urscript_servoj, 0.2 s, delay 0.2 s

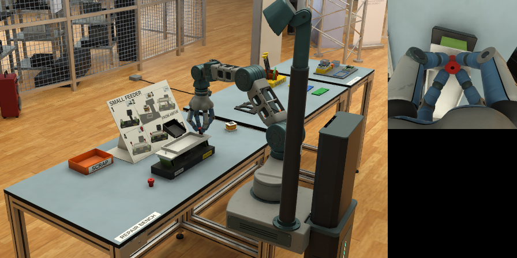R joints 82 -64 39 66 0 75 -161, 540 -312 134, 0 0 -100, -80 60 0, 23, tips 0 -21 157, 21 0 158, 0 21 158, -21 0 157. Torso joints 591. Base. Camera -512 1510 995, 47 -79 -38, -86 -51 0
servoj([1.4271, -1.1143, 0.6818, 1.1457, -0.0024, 1.3157, -2.8045])
rq_move(219)
set_thumb([0.000, -0.021, 0.157])
set_index([0.021, 0.000, 0.158])
set_middle([0.000, 0.021, 0.158])
set_ring([-0.021, 0.000, 0.157])
set_torso([0.591])
set_base([0.000, 0.000, 0.0000])

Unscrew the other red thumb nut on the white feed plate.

servoj([1.4205, -1.1047, 0.6787, 1.1487, -0.0077, 1.3163, -2.1938])
rq_move(186)
set_thumb([0.000, -0.031, 0.157])
set_index([0.031, 0.000, 0.157])
set_middle([0.000, 0.031, 0.157])
set_ring([-0.030, 0.000, 0.157])
set_base([0.000, 0.000, -0.0003])
